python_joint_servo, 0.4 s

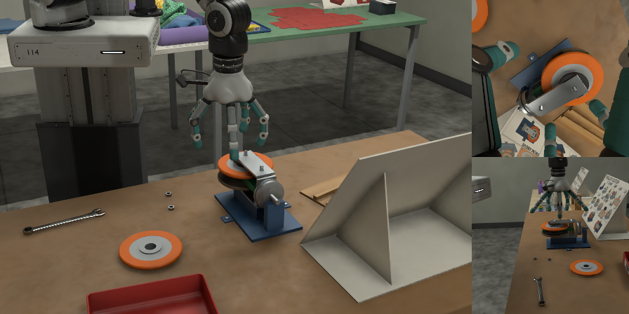R joints -52 33 110 0 37 -61, 368 398 176, 0 0 -100, -39 92 0, 116, tips 0 -68 146, 113 -36 129, 38 51 147, -39 54 146, -112 -37 129. Torso joints 861. Camera 1439 381 664, -89 3 -45, 3 100 1
arm.servo_j([-0.911, 0.567, 1.918, 0.000, 0.652, -1.056])
arm.gripper.move(0.116)
arm.move_thumb(0.000, -0.068, 0.146)
arm.move_index(0.113, -0.036, 0.129)
arm.move_middle(0.038, 0.051, 0.147)
arm.move_ring(-0.039, 0.054, 0.146)
arm.move_little(-0.112, -0.037, 0.129)
torso.move(0.861)

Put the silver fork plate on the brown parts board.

arm.servo_j([-0.960, 0.660, 1.758, 0.004, 0.716, -1.011])
arm.gripper.move(0.091)
arm.move_thumb(0.000, -0.056, 0.147)
arm.move_index(0.113, -0.037, 0.130)
arm.move_middle(0.031, 0.043, 0.147)
arm.move_ring(-0.030, 0.041, 0.146)
arm.move_little(-0.112, -0.036, 0.130)
